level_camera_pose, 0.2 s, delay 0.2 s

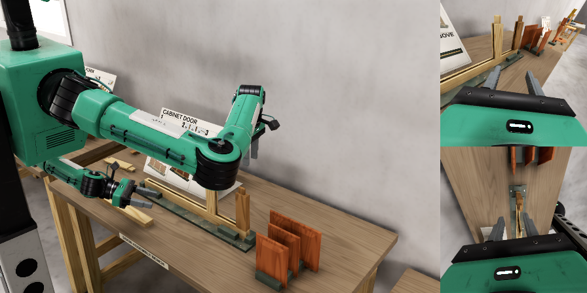R 74 675 1222, -1 100 0, -55 -1 -84, 42. L -265 843 1252, 96 26 -9, -10 0 -100, 56. Base. Camera 1775, -1 46 89, 100 3 0
R519669556499600500445499416042 L434711563596526491490500400056 B500500500

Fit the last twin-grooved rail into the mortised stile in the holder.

R519669555 B520561423
